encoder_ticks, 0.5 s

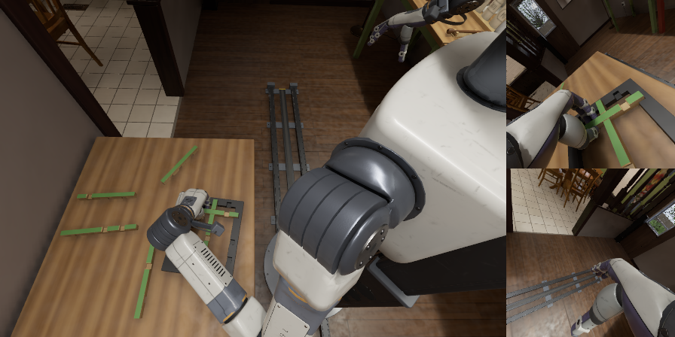R joints 8 144 -53 133 60 5 59, 337 -465 279, 0 0 -100, 100 0 0, 96, tips 15 -12 123, 21 106 124, 4 106 125, -13 107 122, -28 104 102. L joints -22 22 19 119 60 -77 -51, 354 294 31, 3 -6 -100, -68 73 -7, 10, tips 16 -35 123, 24 -60 125, 5 -60 125, -10 -43 56, -22 -41 51. Torso joints 745. Base. Camera 64 362 733, 38 -35 -86, -64 -76 3
2136,3689,1447,3556,2735,2110,2722,96,15,-12,123,21,106,124,4,106,125,-13,107,122,-28,104,102,1802,2301,2260,3402,2729,1174,1464,10,16,-35,123,24,-60,125,5,-60,125,-10,-43,56,-22,-41,51,745,0,0,2048

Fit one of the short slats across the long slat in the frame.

2134,3690,1449,3556,2735,2109,2723,96,15,-12,123,21,106,124,4,106,125,-13,107,122,-28,104,102,1830,2334,2290,3405,2761,1138,1493,29,15,-24,124,23,-69,125,5,-69,125,-10,-41,61,-21,-39,54,744,0,0,2048
